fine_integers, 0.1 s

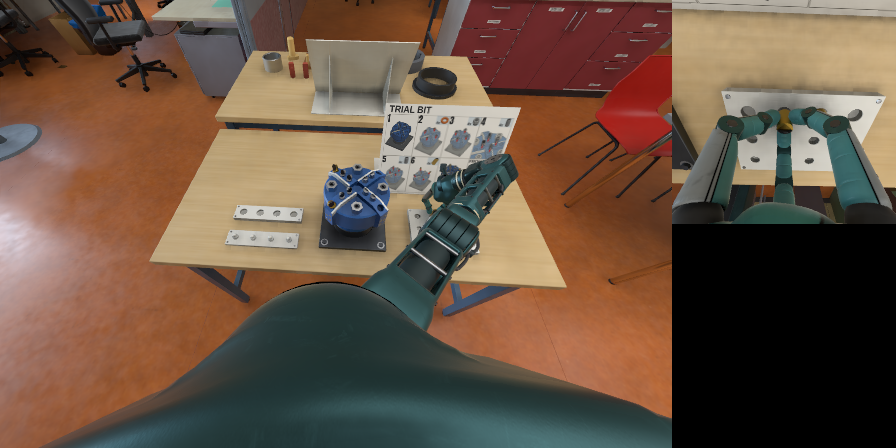R 500 -382 43, 0 0 -100, -60 -80 0, 14, tips 0 -14 152, 14 8 152, -14 8 152. Camera 99 -7 670, 52 -5 -85, -9 -100 0
50017,-38188,4300,-29773,10009,48,1370,0,-1415,15209,1357,783,15217,-1355,782,15208

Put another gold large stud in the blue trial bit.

50019,-38204,6986,-29769,10048,32,0,0,-349,14725,45,34,14509,-34,28,14476
